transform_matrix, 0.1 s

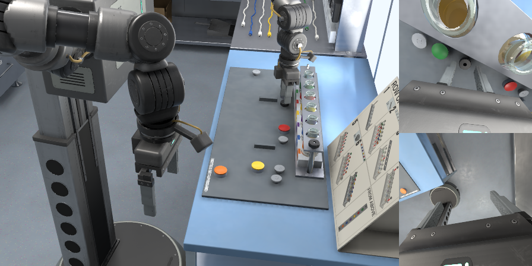R 394 -487 319, 0 0 -100, 0 -100 0, 110. L 524 356 48, 1 0 -100, 40 -92 0, 43. Base. Camera 651 -1112 915, -23 78 -58, 96 28 0
right matrix: 1.000 0.000 0.000 0.394 0.000 -1.000 0.000 -0.487 0.000 0.000 -1.000 0.319; gripper: 0.110
left matrix: 0.918 0.397 0.006 0.524 0.397 -0.918 0.000 0.356 0.005 0.002 -1.000 0.048; gripper: 0.043
base: 0.000 0.000 0.000

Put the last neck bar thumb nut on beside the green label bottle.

left matrix: 0.918 0.397 0.005 0.524 0.397 -0.918 0.000 0.357 0.005 0.002 -1.000 0.033
